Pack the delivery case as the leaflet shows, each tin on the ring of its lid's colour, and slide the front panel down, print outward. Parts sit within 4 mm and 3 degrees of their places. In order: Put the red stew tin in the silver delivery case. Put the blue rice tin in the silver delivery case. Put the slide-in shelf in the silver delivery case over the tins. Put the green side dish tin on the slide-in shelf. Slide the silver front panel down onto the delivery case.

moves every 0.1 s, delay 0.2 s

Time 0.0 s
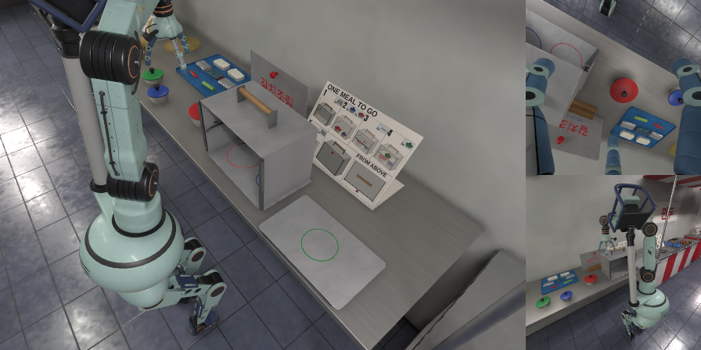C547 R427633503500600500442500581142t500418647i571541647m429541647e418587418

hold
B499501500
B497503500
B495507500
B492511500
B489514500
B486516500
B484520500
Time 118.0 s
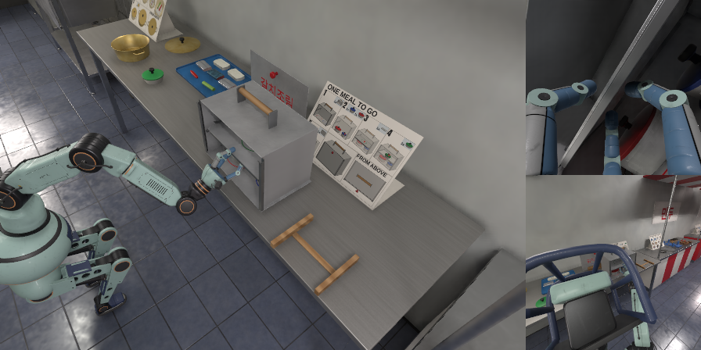C547 R475705464572454552537589528041t500468647i522513647m475513646e362681443

R485503490497499502500
R485502490496499504500
R485501491495499505500
R486500492495499505500
R485500492495499506500
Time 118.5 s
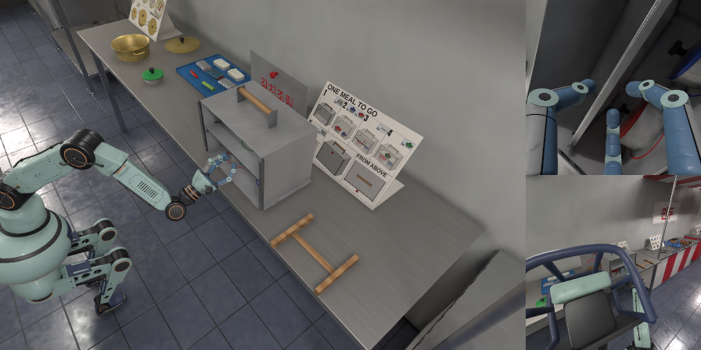C547 R468707459574461555531592523040t500468647i523513647m477513646e358674441

R485499494495498506500
R486498495496498505500
R489499496497498505500
R492500498497499504500
R494500499498499503500
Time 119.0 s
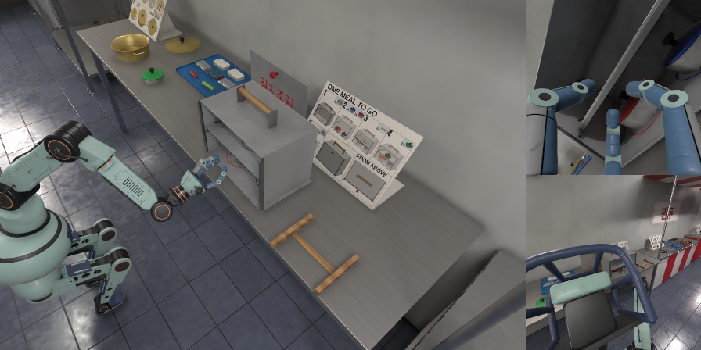C547 R460707456576473560521596517040t500468647i523513647m477513646e352665439

hold
hold
hold
Ri507504501m492505501
Ri511506503m489506503
Ri511506502m489506502
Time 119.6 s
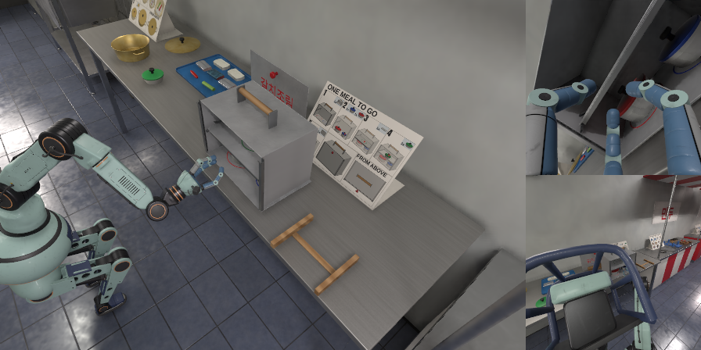C547 R459707456576476561519597515041t500468647i523513647m477513646e351663439

Ri511506502m489506502
Ri511507501m489507501
Ri511507501m489507501
Ri511507500m489507500
Ri511506499m489507499
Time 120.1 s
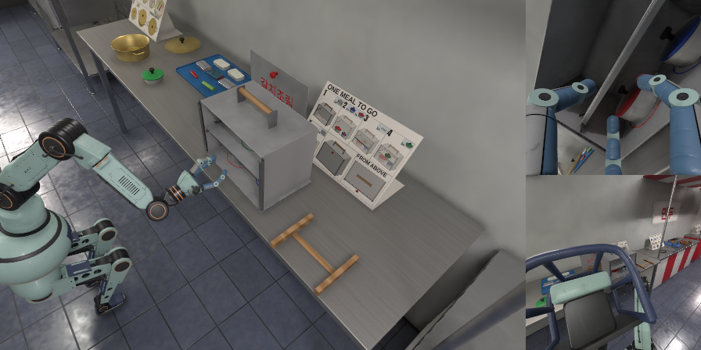C547 R459707456576476561519597515067t500468647i540523650m460523650e351663439

Ri511506499m489506499
Ri511506498m489506498
Ri510506499m491505499
Ri508505499m493504499
R499500501499500500500i507504499m494503499
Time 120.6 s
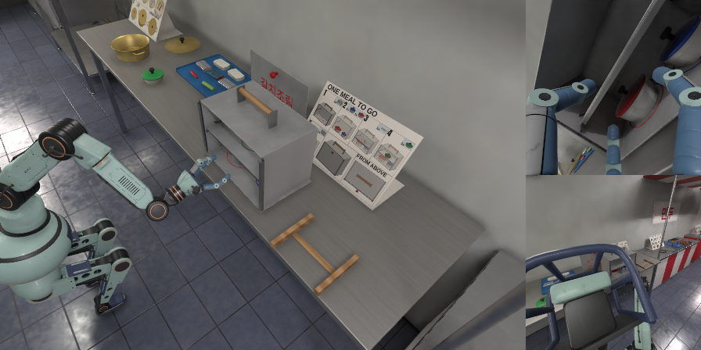C547 R459707456576476561519597515091t500468647i556532649m444532649e351663439

R496500504i506504499m494503499
R491500509499499501500i506503499
R486500515498497502500i505503499m496503500
R481500520498496503500i504502499m496503500
R475500526497495503500m496502499
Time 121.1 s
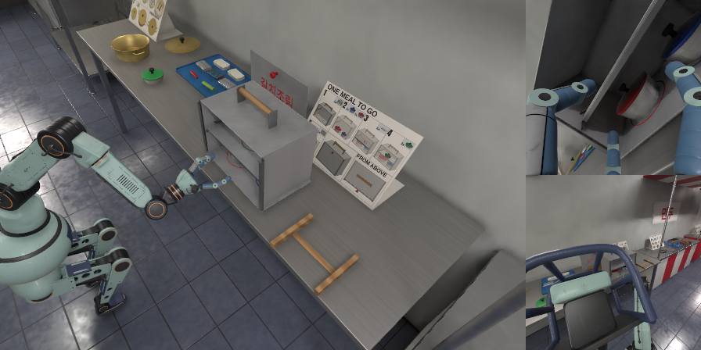C547 R456707459575478562517597514106t500468647i566538647m435537647e348661441

R472501531497495503500
R470502535497494503500
R470502536497494503500
R470501537497494503500
R471501537497493503500t500501499
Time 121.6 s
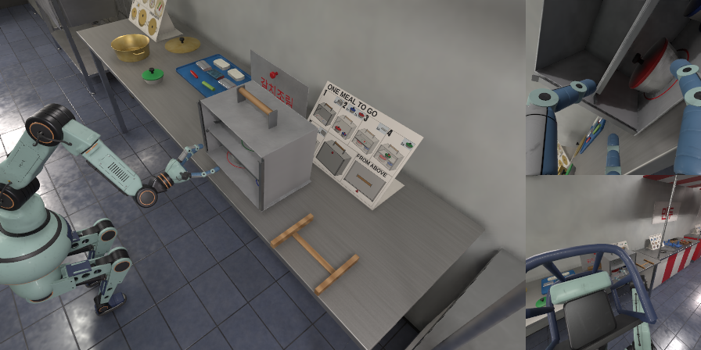C547 R441708475570485569511599510111t500468647i569540647m431540647e340653448

R471501537497493503500
R472501536497494502500
R473501537498494502500
R474502536498493502500
R474503537498493501500
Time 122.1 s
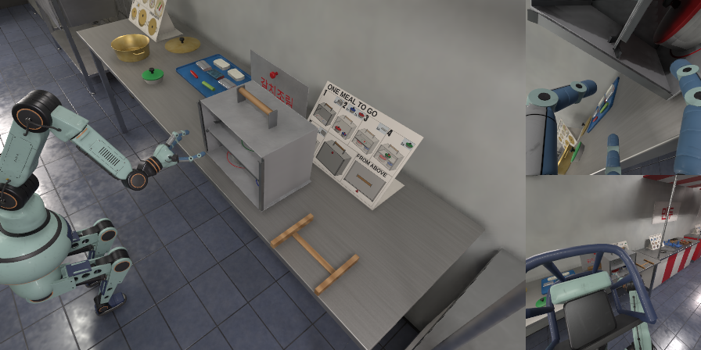C547 R426709495563492577506600506111t500469646i569540647m431540646e330646454

R474502538498493501500
R473503538498493501500
R473503537499493501500
R473503537499493501500
R474502538498493501500
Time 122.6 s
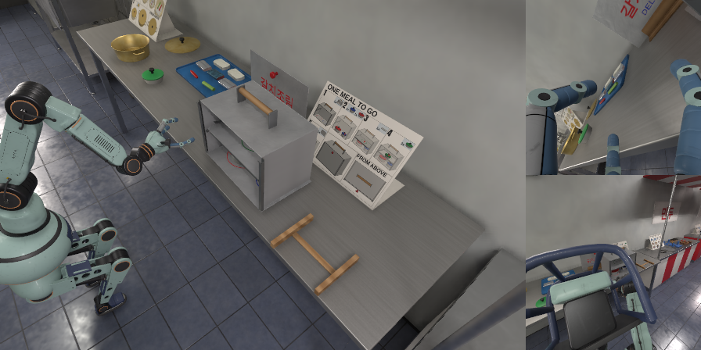C547 R411710516554496584503600503111t500469646i569540647m431540646e324644459

R474503539498492501500
R475504538499492501500
R475504538499493501500
R475503538499493500500
R475503539499493500500
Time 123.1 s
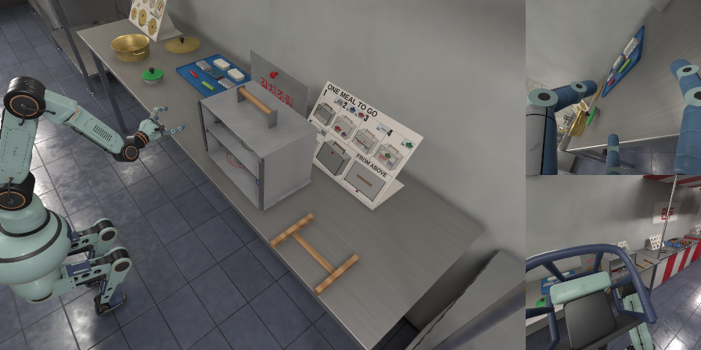C547 R397712537542498591501600502111t500469646i569540647m431540646e321643464

R475504539499493501500
R474504539499494501500
R475504539499495500500
R477504539499495500500
R478505539500495500500
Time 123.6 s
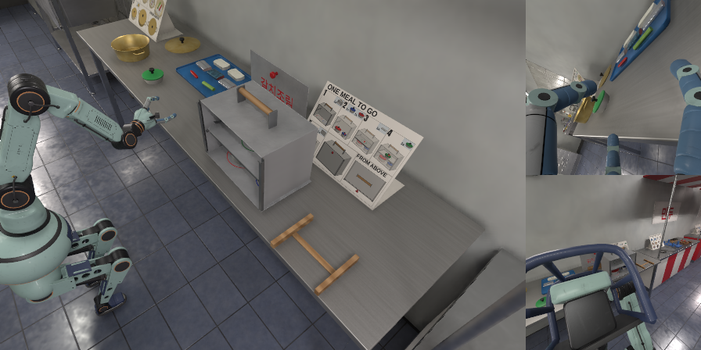C547 R383714559532500595500600500111t500469646i569540647m431540646e320645471

R478504540500495500500
R478504539500496500500
R478504539500496500500
R479504541500496500500
R480505541500496500500
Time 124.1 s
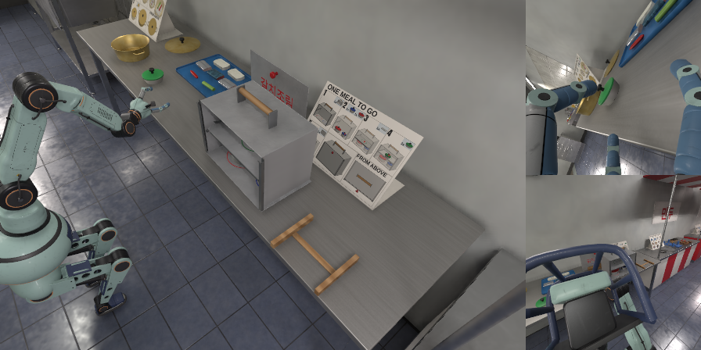C547 R369717583523501597500600499111t500469646i569540647m431540646e320649480

R482505540500497500500
R482505541500497500500
R482505542500497500500
R485506536500498500500
R487505530500498500500
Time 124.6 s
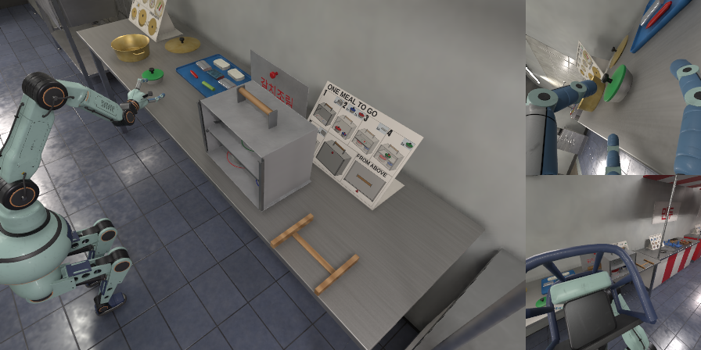C547 R360719603517501599500600499111t500469646i569540647m431540646e319656491

R490503523
R494501515
R497501507
hold
R501500500
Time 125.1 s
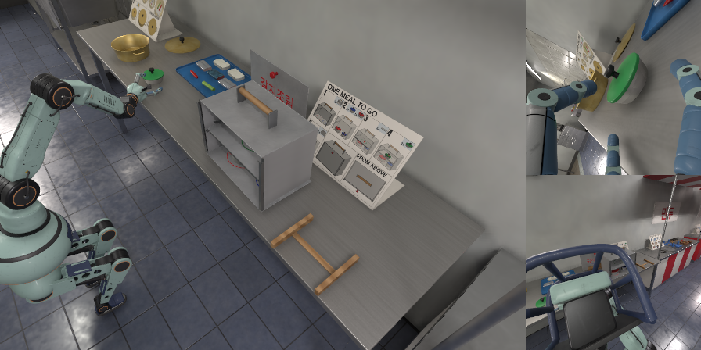C547 R354721616515500599500600500111t500469646i569540647m431540646e319660498

hold
hold
R500499502
R500498505500499500500
R501498508
R502498510
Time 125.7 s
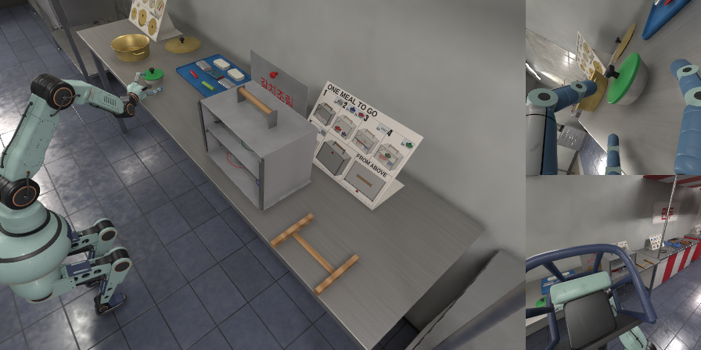C547 R354721617515500599500600500111t500469646i569540647m431540646e319661498

R502498513
R502498515
R502499516
R502500517
R503500517
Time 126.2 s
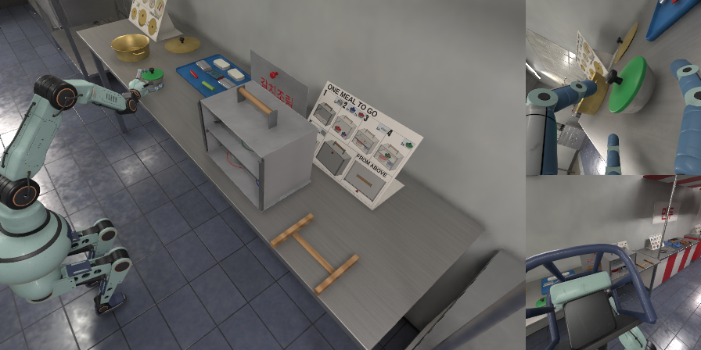C547 R355719624514500599500600500111t500469646i569540647m431540646e319664501

R503500516
R502500516
R502500515
R502500514
R501500512
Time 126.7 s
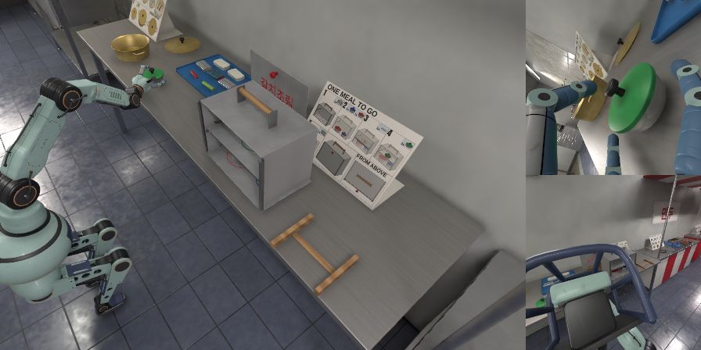C547 R357720633514501599500600499111t500469646i569540647m431540646e319670506

R501500509
R501499506
hold
hold
hold
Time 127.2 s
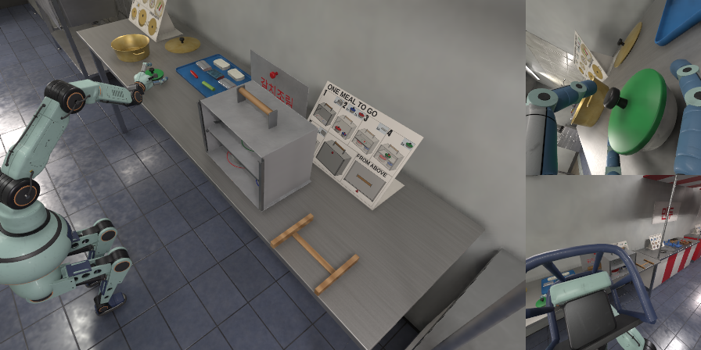C547 R357719638514500599500600500111t500469646i569540647m431540646e320673509

R500502500
R500504500
hold
R500501500
hold
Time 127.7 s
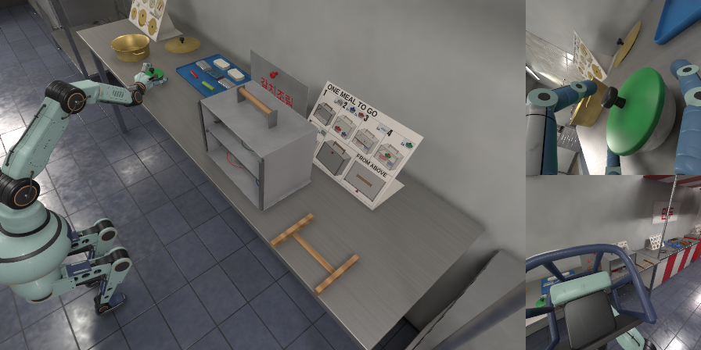C547 R357720638514501599500600499111t500469646i569540647m431540646e320673509

hold
Rt500509500i495497501m506497501
Ri491495503m510495503
Ri491495503m510495503
Ri492495502m509495502
hold
Rt500499501i496498500m505497500
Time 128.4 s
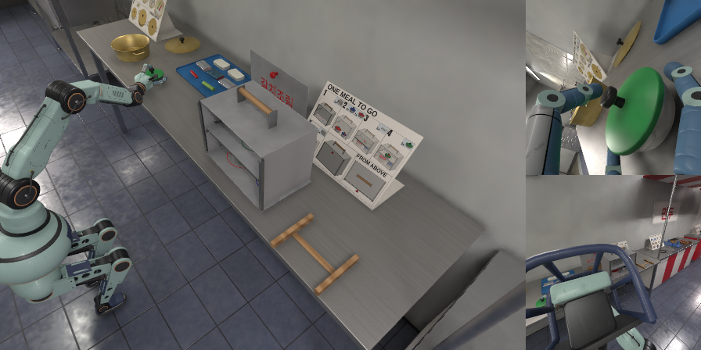C547 R357721638514501599500600500092t500478646i561535649m440535649e320673509

Ri496498500m505497500
Rm506496500
Ri495498500m508495501
Rm510494501
Rm512494501
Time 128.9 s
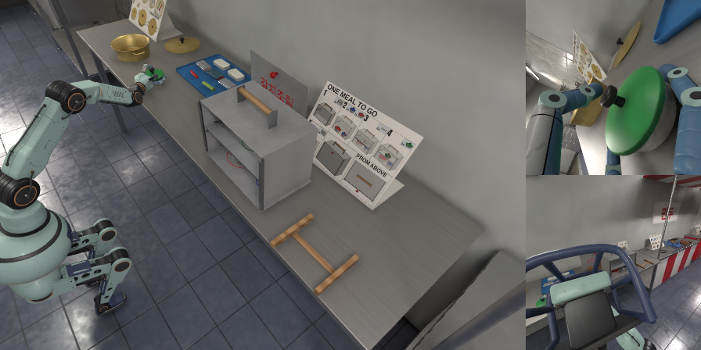C547 R357721638514501599500600499088t500477647i559533649m444532649e320674509

hold
Rt500504500i493498501m509497501
Ri491497501m508499501
hold
Rt500505499
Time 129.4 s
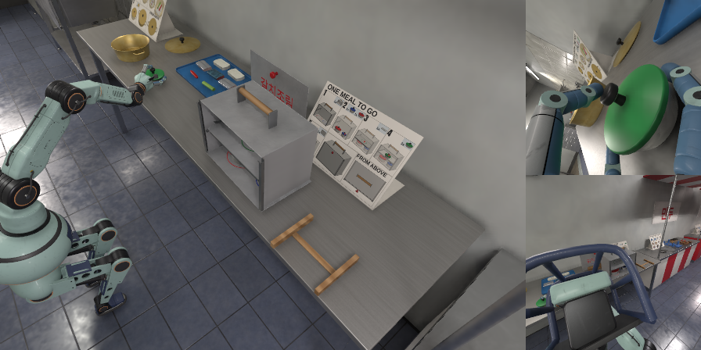C547 R357721638514501599500600499085t500479647i560534648m446530649e320673509

Rt500506498i492496501
Rt500507497
hold
hold
hold
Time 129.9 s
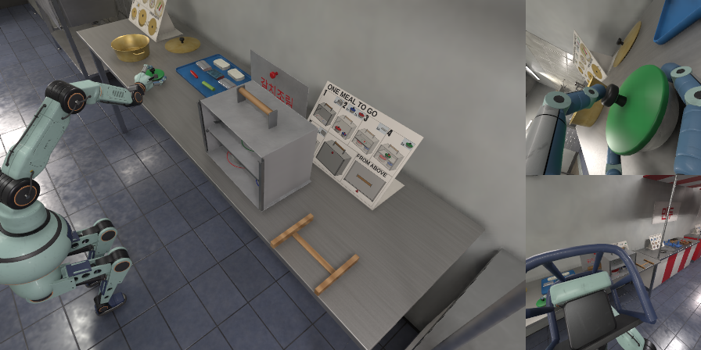C547 R357720638514501599500600499084t500481647i561534648m446532649e320673509

hold
R500498499
R500496499
R500493499501500501500
R500491498
R500490494
R501489490
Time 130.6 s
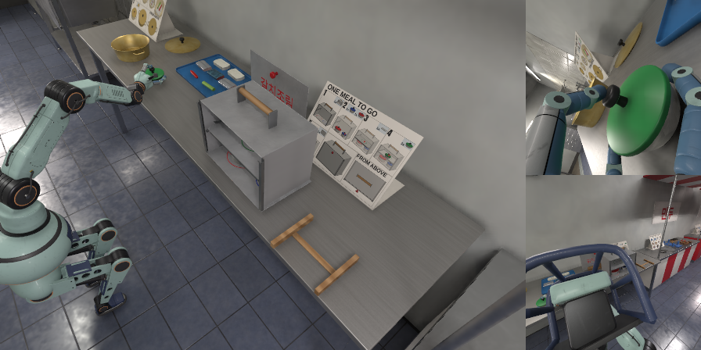C547 R357718638514500599499600500084t500482646i561535647m446533649e319672508

R502490488501501500500
R502494487
R502495487500501500500
R502495486500502500500
R502495485
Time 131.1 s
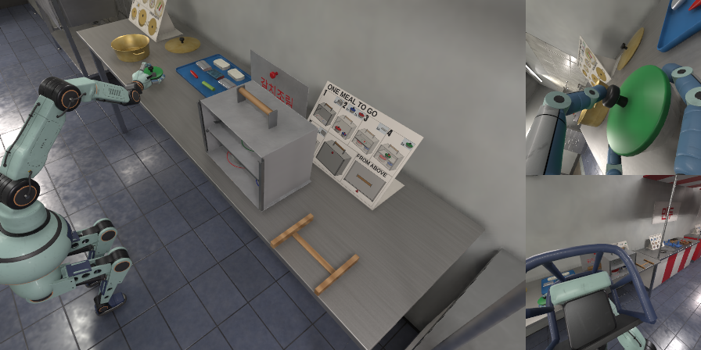C547 R358714631516500599499600501084t500482646i561535647m446533649e319666503

R502496486500502500500
R502496488
R502497490
R502497493500501499500
R501499495
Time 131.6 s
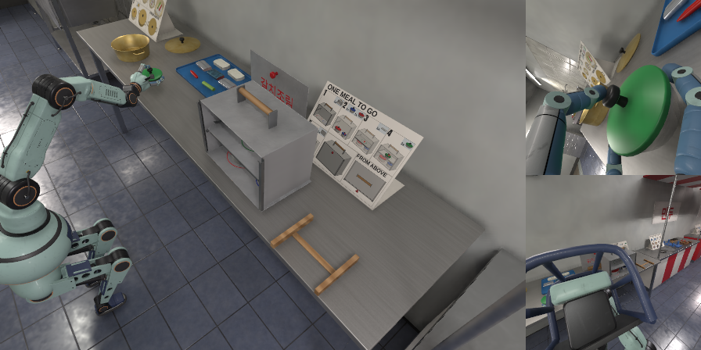C547 R359712624518499598499600501084t500482646i561535647m446533649e318661499

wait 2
R500499500
hold
R500499499
R501498495
R503497490
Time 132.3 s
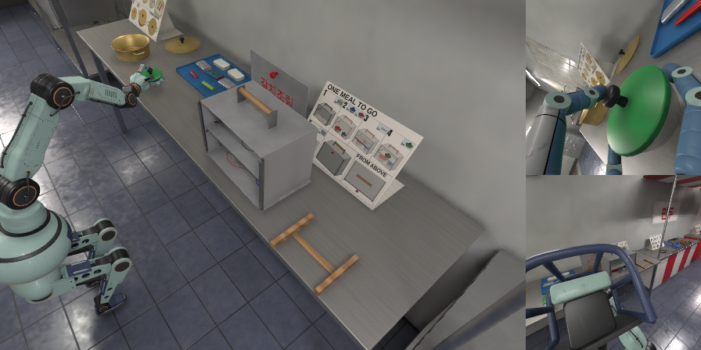C547 R360712623519499598500600501084t500482646i561535647m446533649e318660498

R504495483500501500500
R505494477500502500500
R508493471500503500500
R510492467500503500500
R510492465500502500500
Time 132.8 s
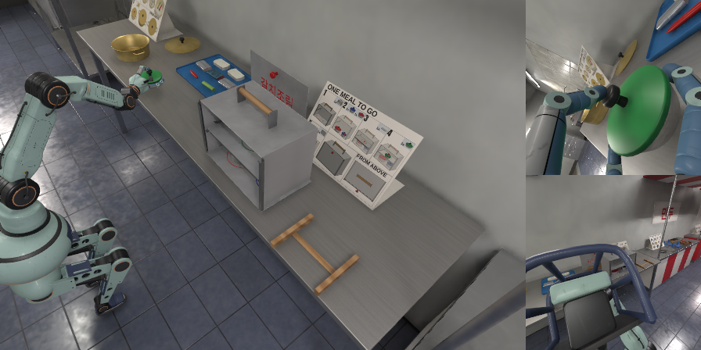C547 R362709612522499598500600501084t500482646i561535647m446533649e317655491

R510492463500502500500
R511492463500503500500
R511492463500504500500
R512493464500504500500
R513493466500503500500
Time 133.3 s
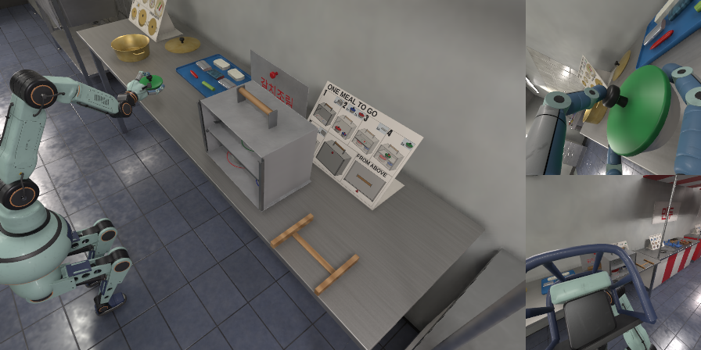C547 R368705592527499596500600501084t500482646i561535647m446533649e315646479

R514493466500503500500
R513493466500504500500
R514493466499504500500
R514493465499504500500
R514493465500504500500
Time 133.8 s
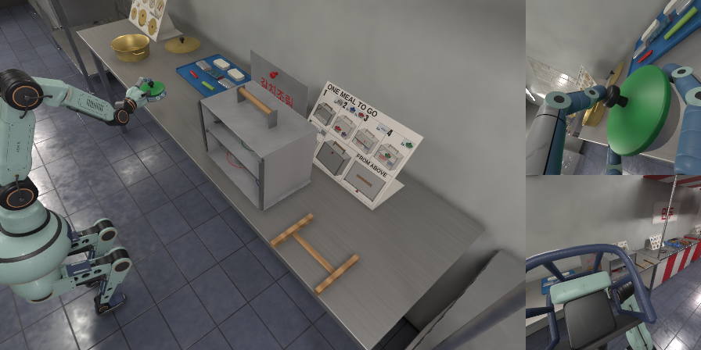C547 R375701573534500594500600500084t500482646i561535647m446533649e312641469

R514492466500504500500
R515492466500505500500
R515493466500505500500
R516493466500505499500
R516494467500505499500
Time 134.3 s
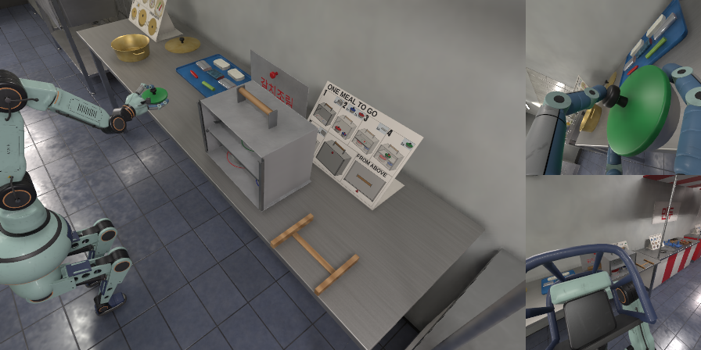C547 R383697554541500591500600500084t500482646i561535647m446533649e307637461

R516493467500505500500
R516493468500505500500
R517493468500505500500
R517493467500506500500
R518494467500506500500
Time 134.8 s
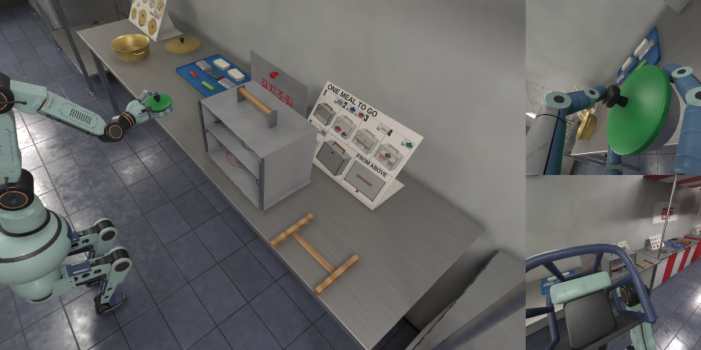C547 R392694536549500587500600500084t500482646i561535647m446533649e303635457

R519494467500505500500
R521495469500505500500
R522496469500506499500
R521497469500506499500
R521497471500505500500
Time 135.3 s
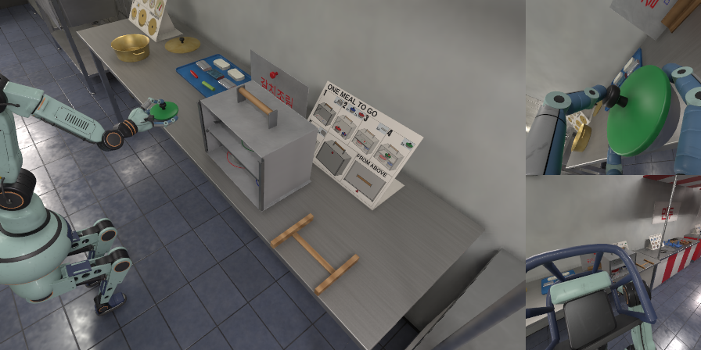C547 R403691518557500582501600500084t500482646i561535647m446533649e303634455

R522497470500505500500
R523497470500505500500
R523496469500505500500
R524495468500505500500
R522497469500505500500
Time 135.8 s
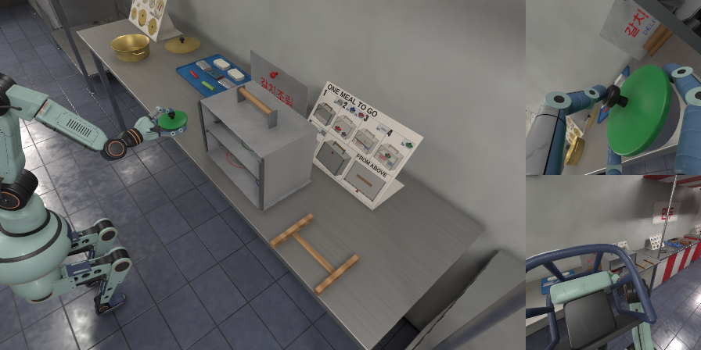C547 R416690501564500577500600499084t500482646i561535647m446533649e307635455

R521497469500505499500
R521498468500505499500
R522498468500505500500
R522498469500505500500
R521498471500505500500
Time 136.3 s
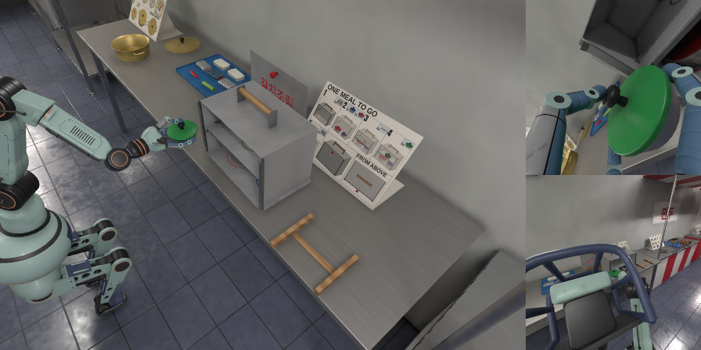C547 R428688484570500571501600499084t500482646i561535647m446533649e314638452

R521498470500505500500
R522497470500504500500
R524498470500504500500
R525498470500504499500
R526499472500504499500
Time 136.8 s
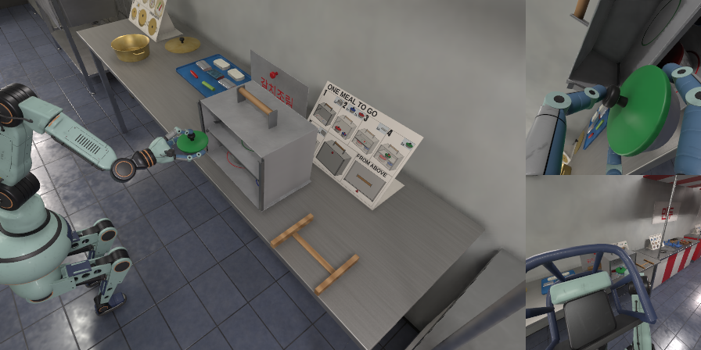C547 R440688467575501566500600499084t500482646i561535647m446533649e322641448

R526499475500504500500
R524500478
R520500482500503500500
R515499487
R510498491
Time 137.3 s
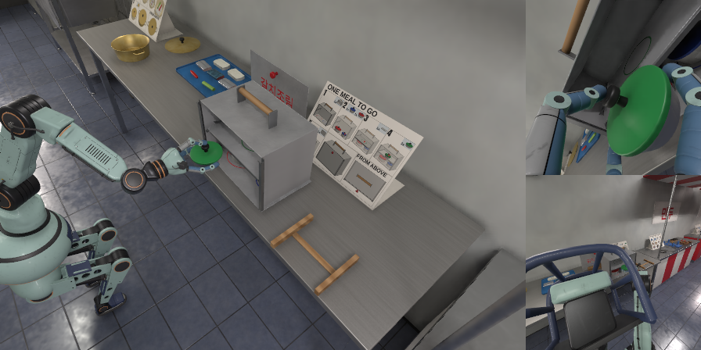C547 R453687454579501562500600498084t500482646i561535647m446533649e332646442

R505499495
hold
R499499500500501499500
hold
hold
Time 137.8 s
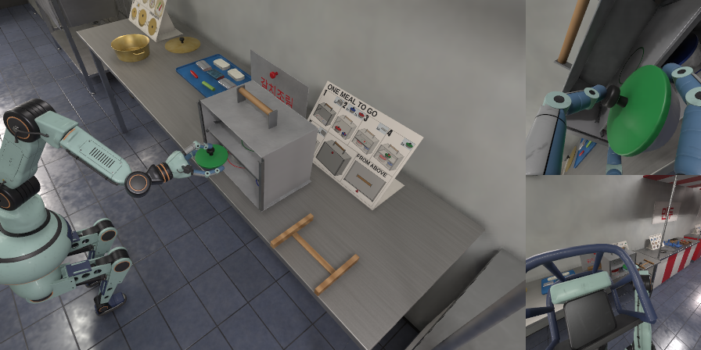C547 R456687452580500560501600498084t500482646i561535647m446533649e333647441

R502499502
R504499503
R506499504
R507498505
R509497507
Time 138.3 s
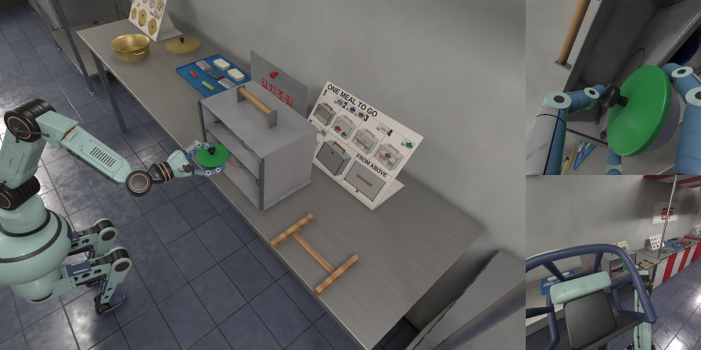C547 R457687453580500560501600498084t500482646i561535647m446533649e334648441

R511498508
R512498509
R511499509
R511499509
R511500509
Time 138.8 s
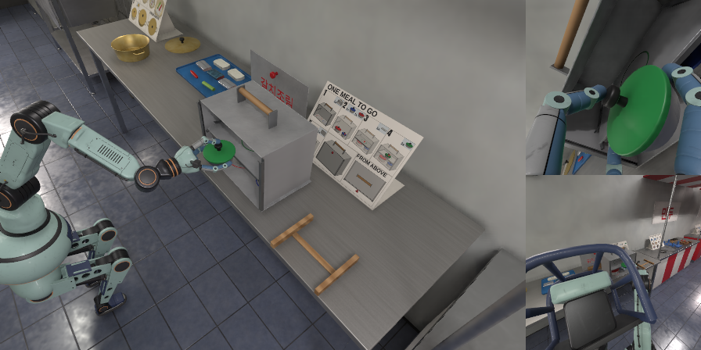C547 R463686457580500560501600498084t500482646i561535647m446533649e337650442

R512500509
R512499509
R512500509
R511500509
R511499508
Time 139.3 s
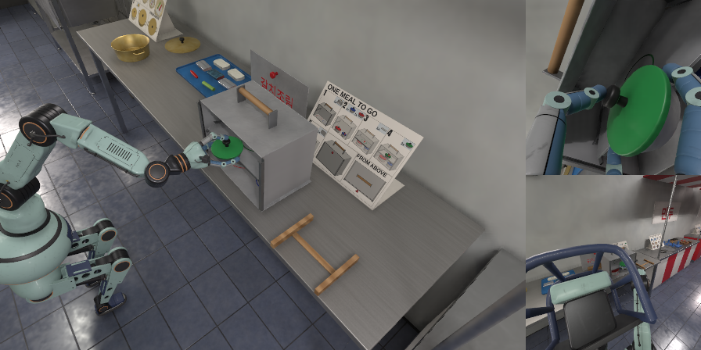C547 R470686462580500560501600498084t500482646i561535647m446533649e341654443

R511500508
R510500507
R508499506
R506499505
R504499504
